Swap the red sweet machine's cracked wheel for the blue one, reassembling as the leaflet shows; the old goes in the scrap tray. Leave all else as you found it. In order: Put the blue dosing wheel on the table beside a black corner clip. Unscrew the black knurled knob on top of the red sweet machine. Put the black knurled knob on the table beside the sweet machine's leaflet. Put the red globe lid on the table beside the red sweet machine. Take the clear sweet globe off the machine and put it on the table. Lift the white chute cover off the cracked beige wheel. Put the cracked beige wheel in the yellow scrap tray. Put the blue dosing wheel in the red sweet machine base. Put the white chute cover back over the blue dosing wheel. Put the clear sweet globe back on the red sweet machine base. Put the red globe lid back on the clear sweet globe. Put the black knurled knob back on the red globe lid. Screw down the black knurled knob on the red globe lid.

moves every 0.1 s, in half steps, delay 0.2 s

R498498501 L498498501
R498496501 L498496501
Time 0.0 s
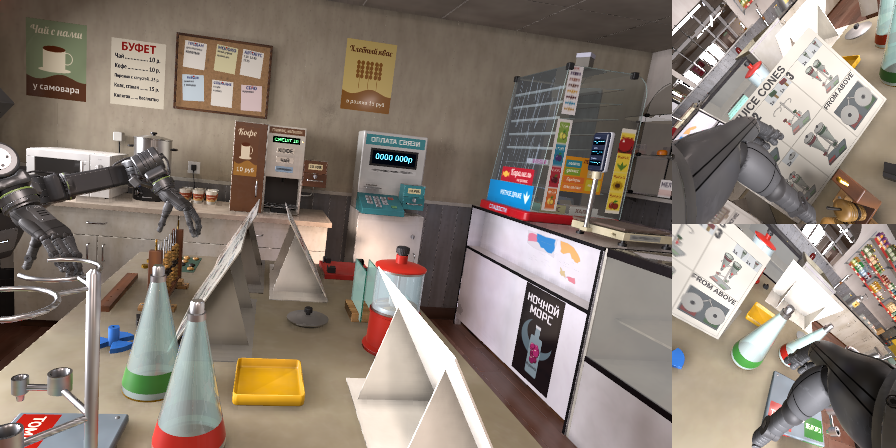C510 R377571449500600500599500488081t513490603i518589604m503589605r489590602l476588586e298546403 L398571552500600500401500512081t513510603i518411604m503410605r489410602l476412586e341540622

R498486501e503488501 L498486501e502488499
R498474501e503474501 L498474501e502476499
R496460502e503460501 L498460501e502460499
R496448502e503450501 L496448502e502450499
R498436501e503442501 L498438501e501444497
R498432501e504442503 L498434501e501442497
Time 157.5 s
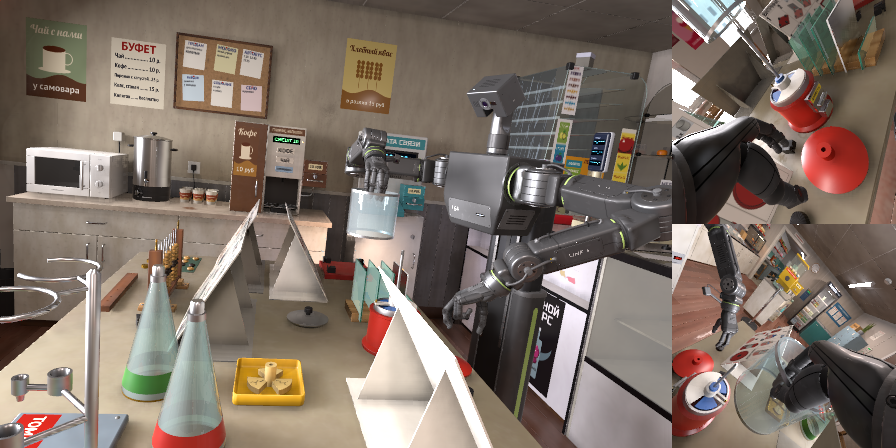C510 R537530552499598478513478403000t515533603i517544606m506540603r490538601l477541592e522512654 L585597497500600501593500463053t513494605i520428605m505428606r492466555l482467550e671518481

R571536473
R543558484e500522476
R522584494t498537474i497472482r501496498e501538493
R509604500
R504616503
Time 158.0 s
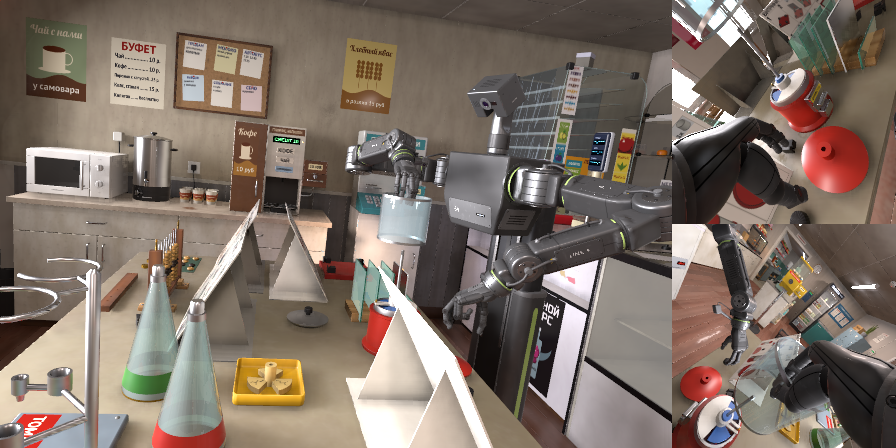C510 R553538545499598478513478403000t515533603i517544606m506540603r490538601l477541592e522514646 L585597497500600501593500463053t513494605i520428605m505428606r492466555l482467550e671518481

R502618504
R502610504
R502596504
R502572504
R502550504
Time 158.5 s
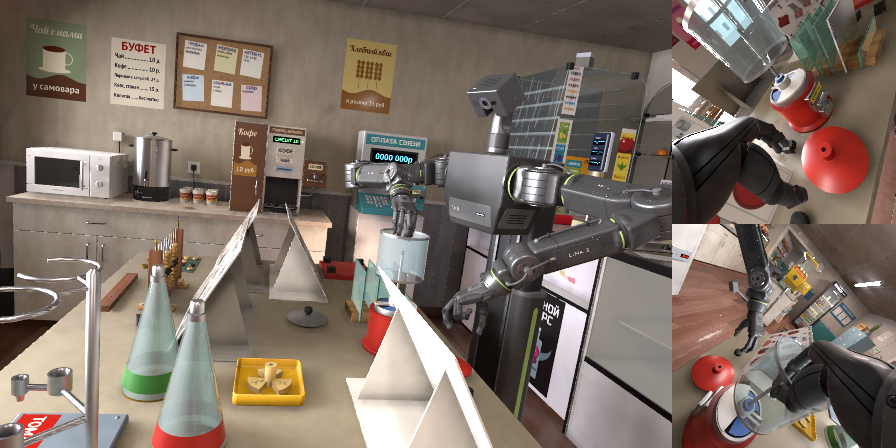C510 R553561545500598478513478403000t515533603i518544606m506540603r490538601l477541592e524529647 L585597497500600501593500463053t513494605i520428605m505428606r492466555l482467550e671518481

R504526503
hold
hold
Rt497537475m498493496
hold
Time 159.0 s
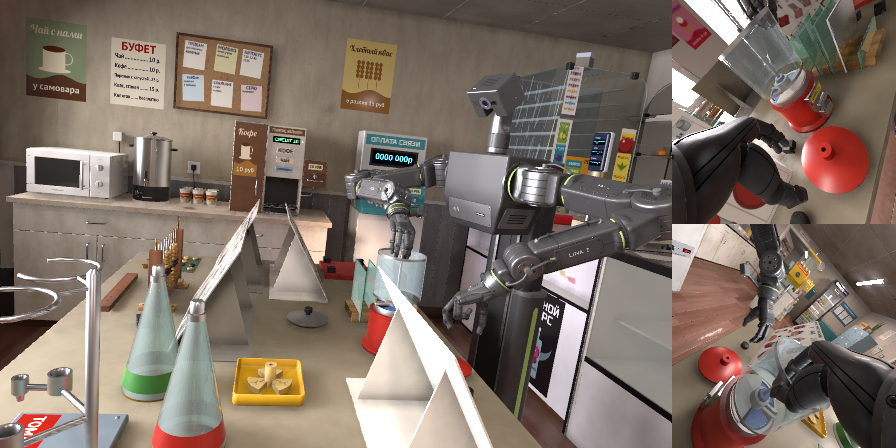C510 R553570545500598478513478403000t515533604i518544606m506540603r490538601l477541592e525534648 L585597497500600501593500463053t513494605i520428605m505428606r492466555l482467550e670518481

R500498504
R502510504500500500500
R502522504
R504530503
R502530504
R502520504
hold
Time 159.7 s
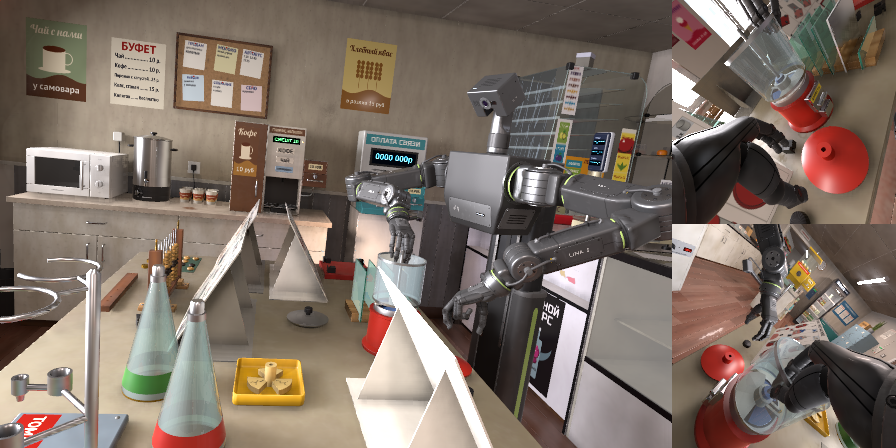C510 R554574545500598478513479403000t515533604i518544606m506540603r490538601l477541592e525536648 L585597497500600501593500463053t513494605i520428605m505428606r492466555l482467550e670518481

hold
hold
R502510504
R502518504
R502518504
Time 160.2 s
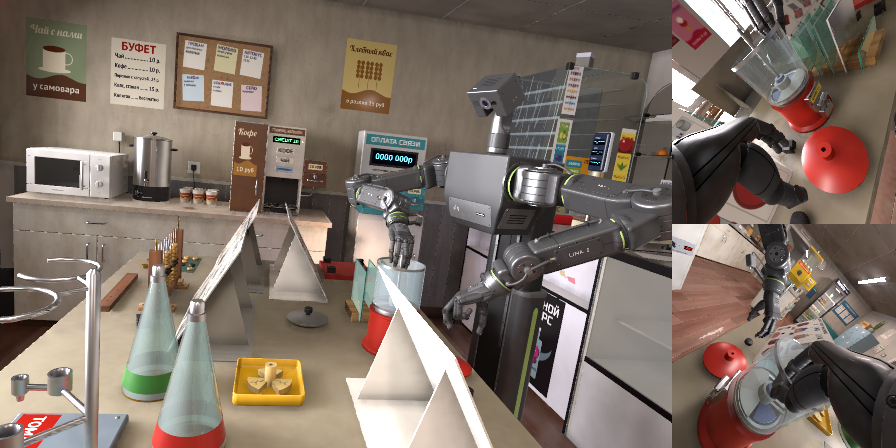C510 R554577545500598478513479403000t515533604i518544606m506540603r490538601l477541592e526537648 L585597497500600501593500463053t513494605i520428605m505428606r492466555l482467550e670518481

hold
hold
hold
R501498502500500500500t497521491i498485493m498496498r501498499l500499500 L493500523
R501496502t501500500i500499500m500499500r500499500l500500501 L485504544
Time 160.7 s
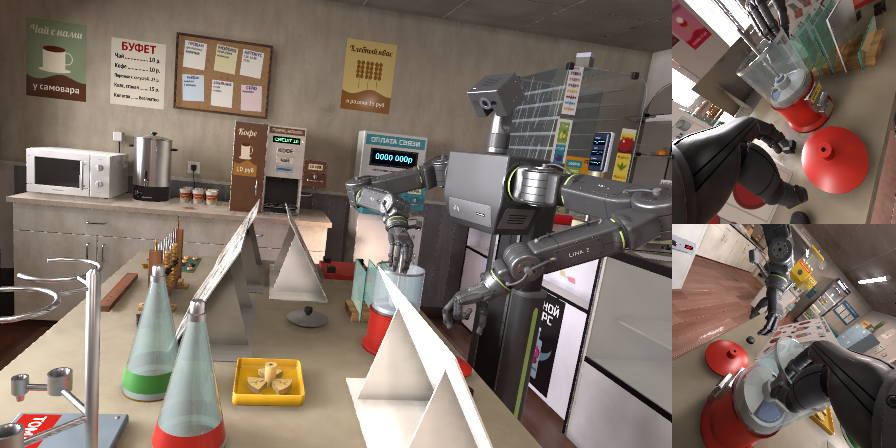C510 R554579545500598478513479403000t515533604i518544606m506540603r490538601l477541592e526539648 L585597497500600501593500463053t513494605i520428605m505428606r492466555l482467550e670517481

Rt500499500i499501500m501501500r500501500l500501500 L482510559
R501492502t499500499i499502500m501502500r500502500l498503500 L481518562
R502474504t498499499i500502499m501503499r500503500l499503499e492478497 L484526552
R502452504t498499499i500503499m501503500r500504500l500503499 L489532538
R502434504t498493500i500511499m501510501r500511500l500510500 L497536521
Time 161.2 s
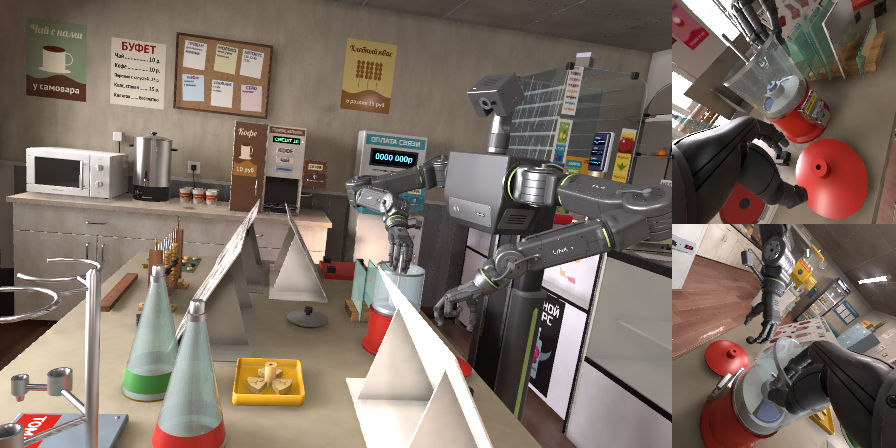C510 R553578545500598479513479403002t516530604i518546606m507542603r490540602l477544592e526538648 L581600507501600500593500463053t513494605i520428605m505428606r492466555l482467550e663518478

R500428509t497486501i500517500m500514502r500521501l499518500 L500536509
R492436526t498489500i500513500m498511501r500517500 L502526504
R484448545t499494501i499506501m498508501r500510500l500509500
R470462572t500499500m497504500l500503500
R457472591
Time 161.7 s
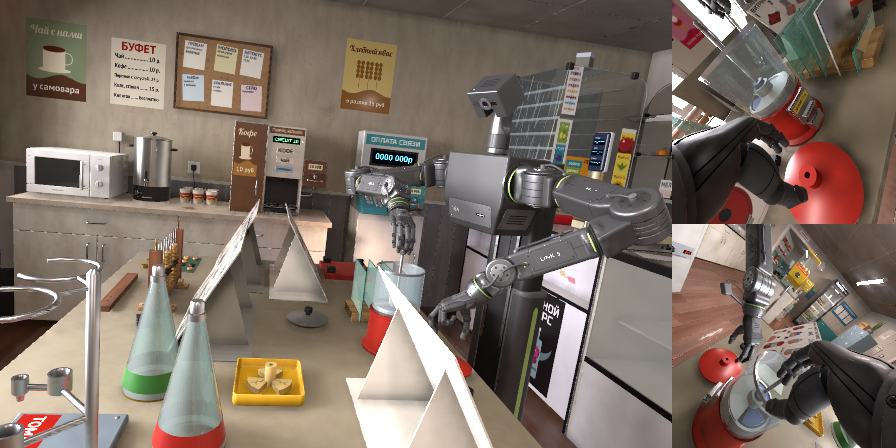C510 R552564549500598478513479403029t513517604i518561605m506558605r490560602l477562592e524529651 L580606510500600501593500462053t513494605i520428605m505428606r492466555l482467550e658520477

R439482610
R427490618
R422496616
R425500604
R436504581
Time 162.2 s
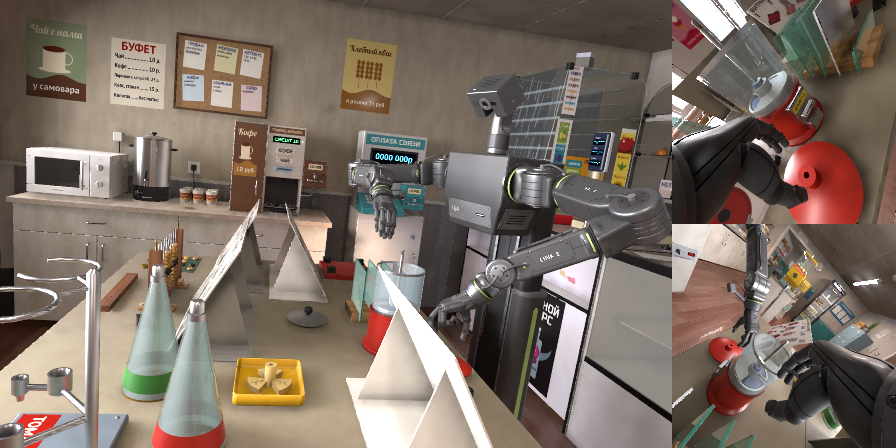C510 R539560571500598478513478403030t513518604i518561606m504560605r490561602l477562592e528524677 L580606510500600501593500463053t513494605i520428605m505428606r492466555l482467550e658520477

R450506554 L501500502
R470506530
hold
R498502505
hold
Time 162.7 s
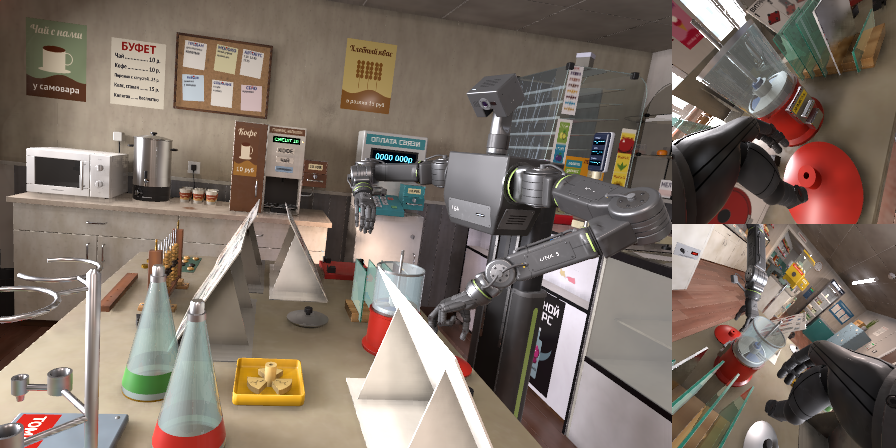C510 R529561582500598478513478403030t513518604i518561606m504560605r490561602l477562592e534523688 L580607510500600501593500463053t513494605i520428605m505428606r492466555l482467550e658521477

hold
L500520500498498501500
L499542498
L499558498
L502562499
L503550501
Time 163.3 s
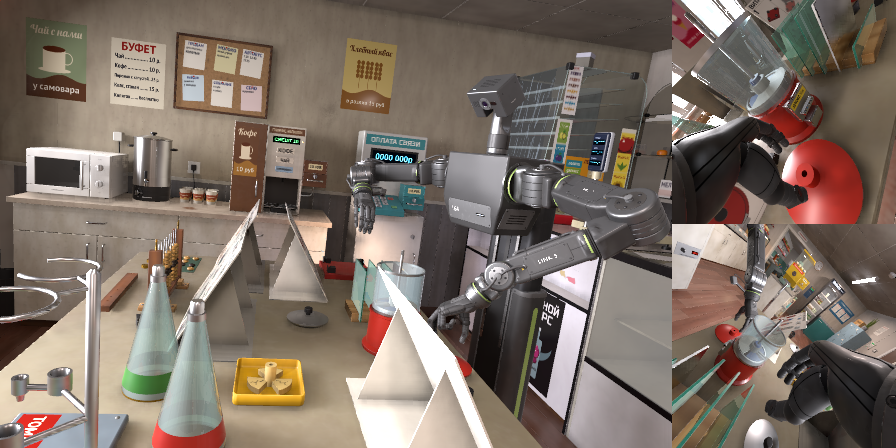C510 R529561583500598478513479403030t513518604i518561606m504560605r490561602l477562592e534523688 L580613509500600500593500463053t513494605i520428605m505428606r492466555l482467550e655523476

L504536503
L502518504
hold
hold
hold
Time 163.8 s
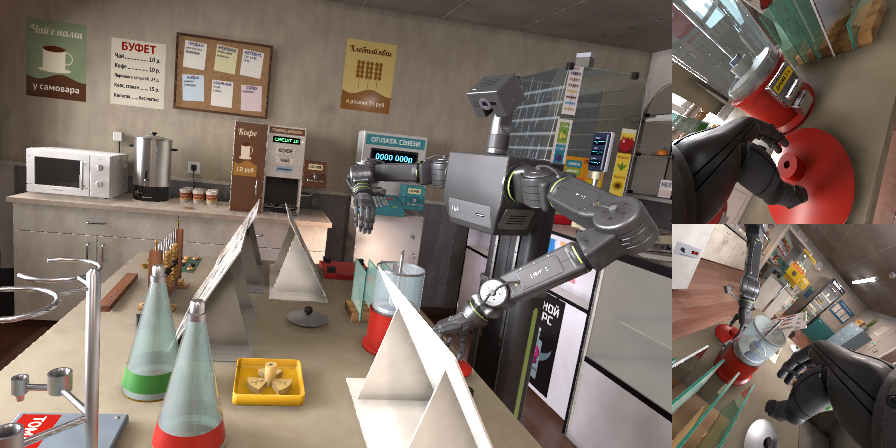C510 R529561583500598478513479403030t513518604i518561606m504560605r490561602l477562592e534523688 L580620510500600500593500463053t513494605i520428605m505428606r492466555l482467550e651526476

Lt500498500i500503500m500503500
L501500502t500492500i500509500m500509500
Lt500489500i500512500m500512500
Lt500489500i500512500m500513500
Lt500490500i500512500m500513500
Lt500490500i500511500
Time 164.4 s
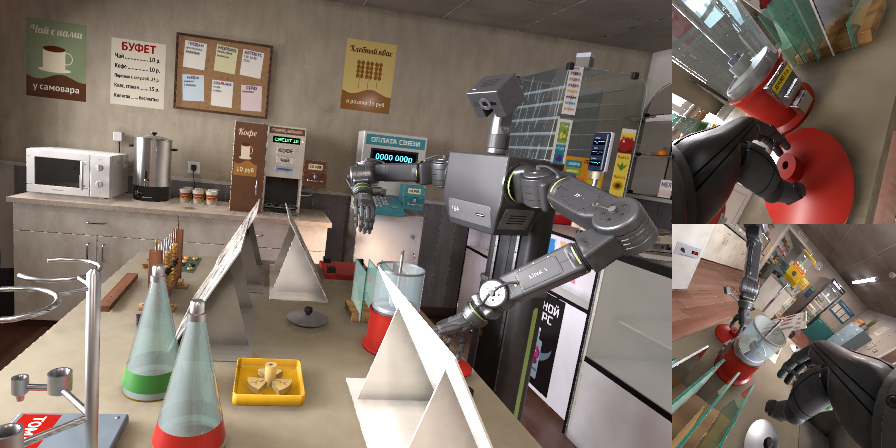C510 R529561583500598478513479403030t513518604i518561606m504560605r490561602l477562592e534523688 L580620510500600500593500463035t513486605i520438605m505438606r492466555l482467550e651527476

Lt500502500i500506500m500504500
L503498501t500496499i499502499m500504498
L503488501t501487496i499504498m500507496r500500498l500500499
L501474502t502478494i499506498m500509496l500500498
L501456502t502478493i499508497m500510495r500500497l501500498
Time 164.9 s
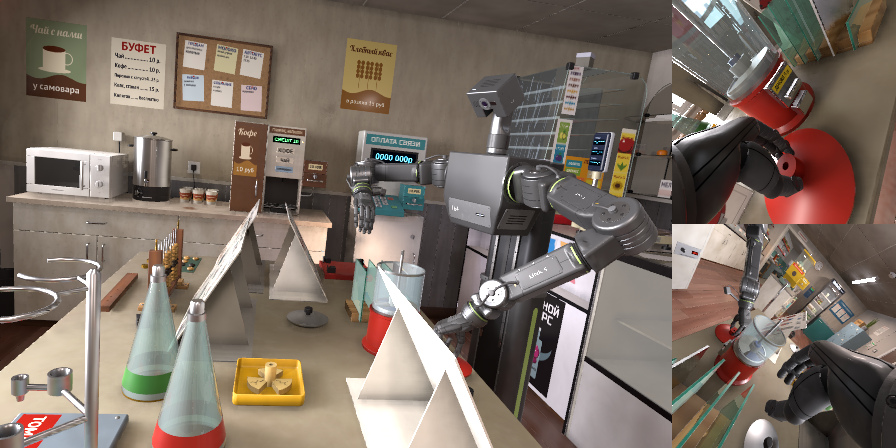C510 R529561583500598478513479403030t513518604i518561606m504560605r490561602l477562592e534523688 L580620510500600500593500463024t513483605i520447606m505446606r492466555l482467550e651526476

L501446502t501479494i498510497m499512495l501500498
L502444504501502502500r500500498l501500498
L502450504r500500498l500500498
L502468504i499509497r500500498l500500498
L501484502
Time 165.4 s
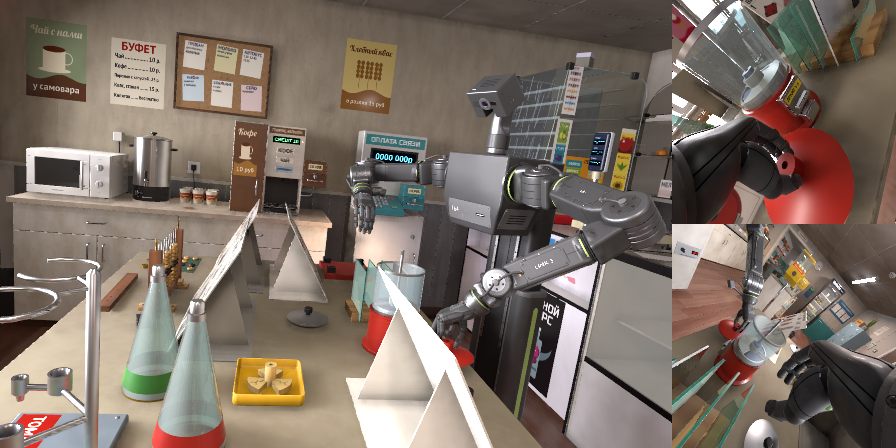C510 R529561583500598478513479403030t513518604i518561606m504560605r490561602l477562592e534523688 L580611510500600500593500463021t513480604i520447605m504446606r492466552l483467547e656522477

Lr500500498l500500498
hold
hold
L500478487r500499498l500499499
L501456469
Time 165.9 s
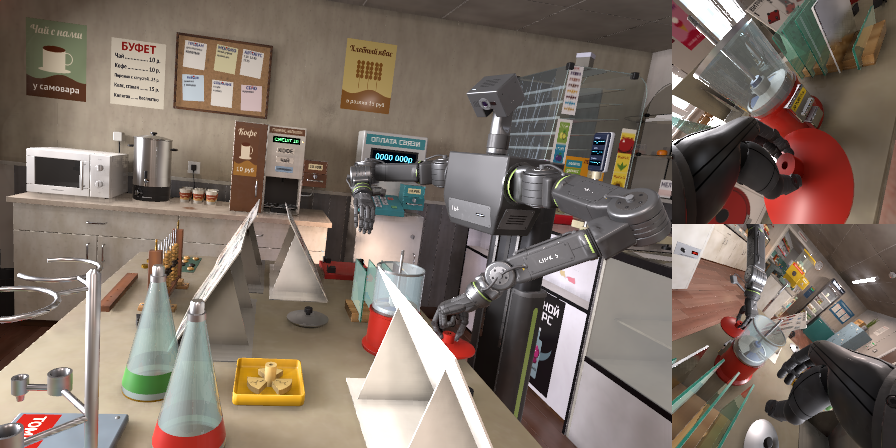C510 R529561582500598479513479403030t513518604i518561606m504560605r490561602l477562592e534523688 L580608510499600500593501463021t513480604i520447605m504446606r492467549l482467544e657521477

L499426452500498500500
L497402446
L493382452500500500500r499499499l500499500
L487372464
L481370478
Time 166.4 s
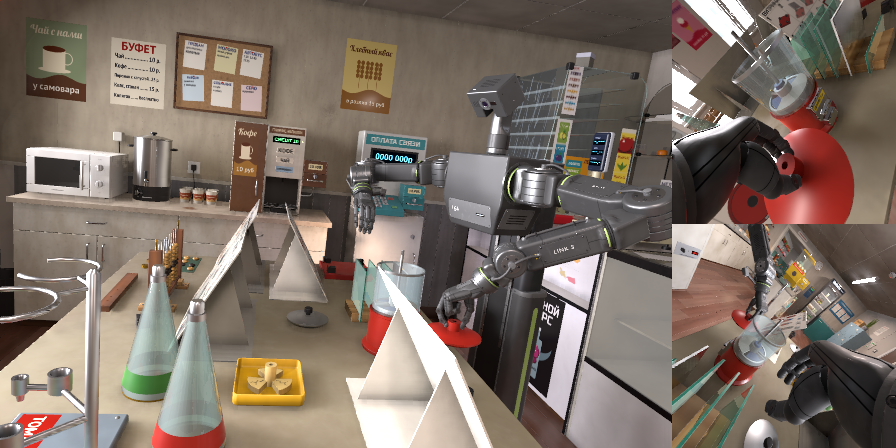C510 R529561582500598478513479403030t513518604i518561606m504560605r490561602l477562592e534523688 L579592500499600500593501463021t513480604i520447605m504446606r492465547l482466543e667518480

L475374494
L468380511500504500500
L461386525500508500500
L452392540500514500500
L446396554500516500500
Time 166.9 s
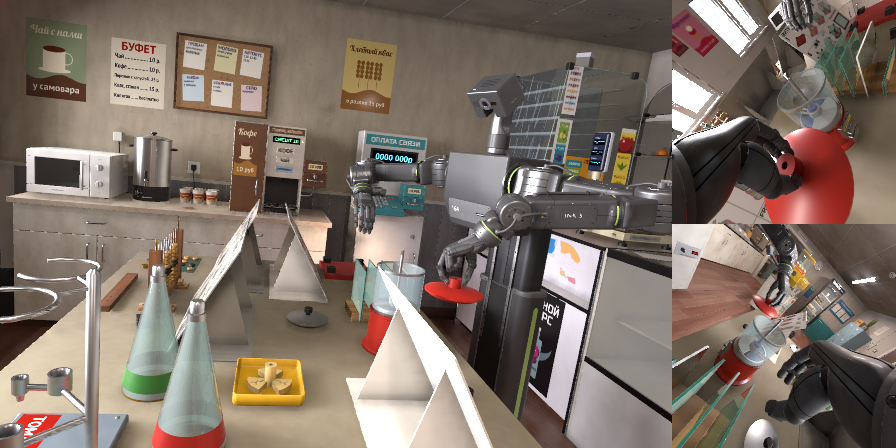C510 R529561582500598479513479403030t513518604i518561606m504560605r490561602l477562592e534523688 L573565499499600500592501461021t513480604i520447605m504446606r491465547l482465543e668515480

L440404570500518500500
L436414585500520500500e397462482
L437430596502520499500e388458488
L438448598502518499500t500479494r500499500e392454496
Re497492499 L444472593500516500500e399464501
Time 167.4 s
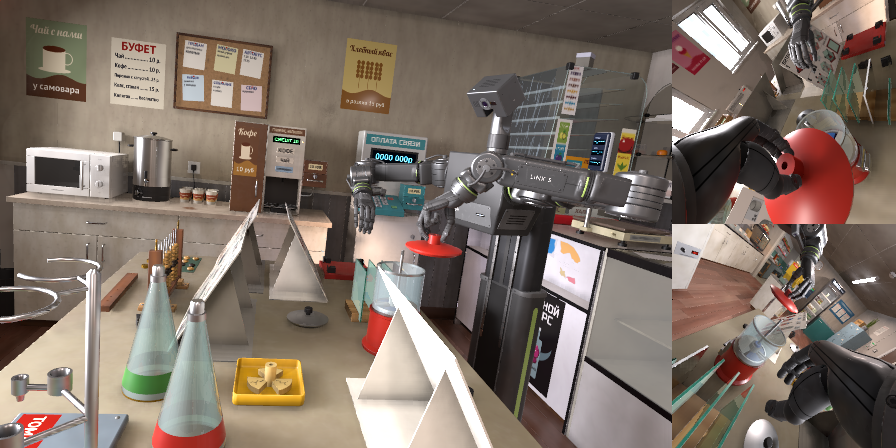C510 R529561582500598479513479403030t513518604i518561606m504560605r490561602l477562592e534523688 L558544516500600500585500447021t513480604i520447605m504446606r491465547l482465543e648509475

L455496583501512502500
L468522564501510502500
L480542542501508502500
L491550522
L500546509
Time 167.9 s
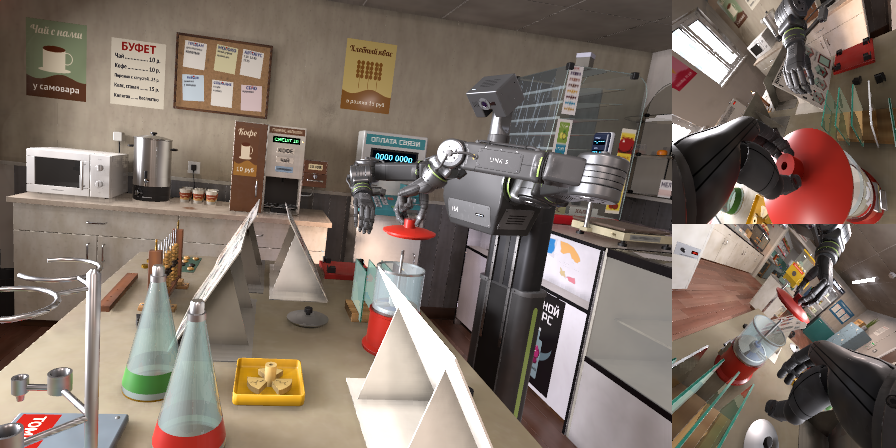C510 R529561583500598478513479403030t513518604i518561606m504560605r490561602l477562592e533522688 L550545531500600500581500441021t512480604i520448605m504446606r491464547l482465543e631504476

L504530503
hold
hold
hold
hold
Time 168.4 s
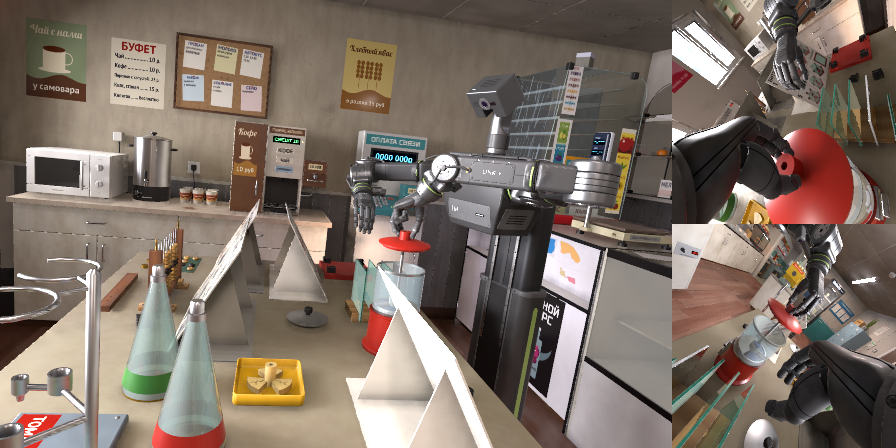C510 R529561583500598478513479403030t513518604i518561606m504560605r490561602l477562592e534522688 L550552532500600501580500440021t512480604i520448605m504446606r491464547l482465543e630507476

L499512503
L499526503498498501500
L499538503
L501542502
L503548501
L503552501
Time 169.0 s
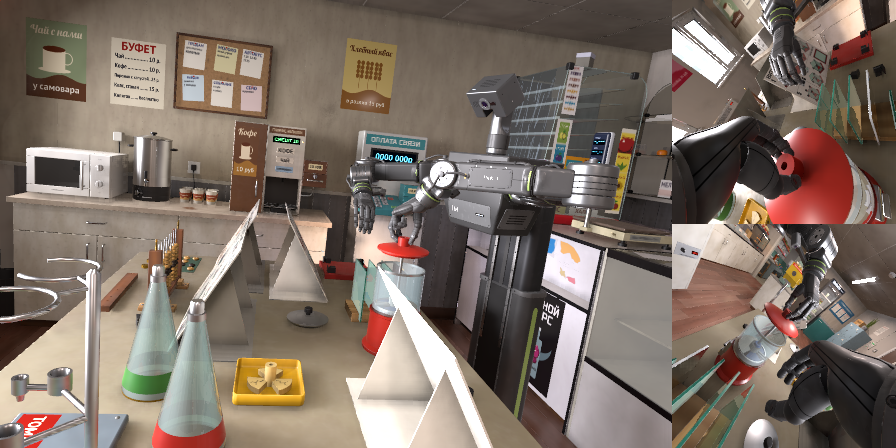C510 R529561583500598478513479403030t513518604i518561606m504560605r490561602l477562592e533522688 L549558532500600500580500441021t512480604i520448605m504446606r491464547l482465543e629509476

L503548501e494512501
L503536501
L501518502
L501506502
hold
